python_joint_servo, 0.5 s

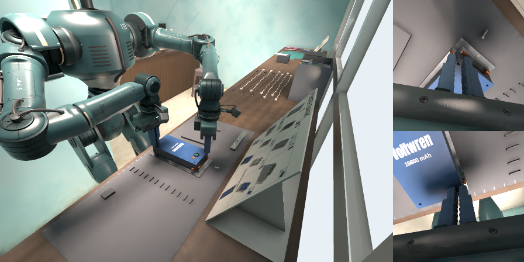R joints 66 31 -81 119 -111 96 91, 350 -77 62, 1 0 -100, -12 -99 0, 5. L joints 86 5 -101 65 -89 78 87, 523 -6 61, 0 0 -100, 46 -89 0, 11. Torso joints 432. Base. Camera 754 -465 462, -43 72 -54, 85 52 2
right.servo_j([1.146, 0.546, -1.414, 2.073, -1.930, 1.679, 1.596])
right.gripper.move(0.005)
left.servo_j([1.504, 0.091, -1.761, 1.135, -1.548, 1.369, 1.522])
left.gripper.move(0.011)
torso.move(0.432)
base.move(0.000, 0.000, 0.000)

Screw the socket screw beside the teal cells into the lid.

right.servo_j([1.042, 0.524, -1.298, 2.071, -1.978, 1.774, 2.708])
right.gripper.move(0.000)
left.servo_j([1.507, 0.094, -1.761, 1.140, -1.543, 1.368, 2.678])
torso.move(0.431)
